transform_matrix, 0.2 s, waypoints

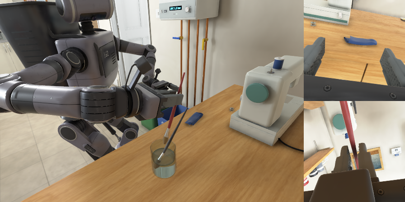R 487 -490 1019, 71 65 -27, -66 75 7, 17. L 474 -42 825, 71 -70 -7, -70 -71 -1, 94. Camera 485 -908 1227, -13 88 -46, 99 10 -7
right matrix: -0.252 -0.661 0.707 0.487 -0.127 0.747 0.653 -0.490 -0.960 0.075 -0.272 1.019; gripper: 0.017
left matrix: 0.041 -0.703 0.710 0.474 -0.053 -0.711 -0.702 -0.042 0.998 -0.008 -0.066 0.825; gripper: 0.094

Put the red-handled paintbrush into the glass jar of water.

right matrix: -0.224 -0.666 0.712 0.485 -0.151 0.745 0.649 -0.489 -0.963 0.038 -0.267 0.995; gripper: 0.000
left matrix: 0.041 -0.703 0.710 0.474 -0.053 -0.711 -0.702 -0.042 0.998 -0.009 -0.066 0.825
